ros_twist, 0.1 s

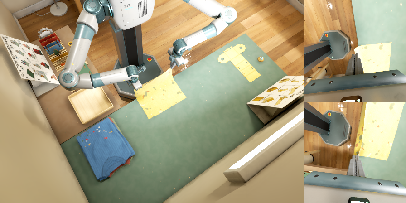R 455 -192 146, -7 7 -100, 100 7 -6, 1. L 432 113 149, -6 -7 -100, 100 6 -7, 2. Base. Camera 1029 -387 1452, -31 18 -94, 48 88 1

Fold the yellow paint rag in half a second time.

right_twist: {linear: {x: 0.113, y: 0.000, z: -0.033}, angular: {x: -0.01, y: 0.17, z: 0.01}}
right_gripper: {position: 0.000}
left_twist: {linear: {x: 0.125, y: 0.006, z: -0.030}, angular: {x: -0.01, y: 0.16, z: 0.00}}
left_gripper: {position: 0.002}
cmd_vel: {linear: {x: 0.000, y: 0.000}, angular: {z: 0.00}}
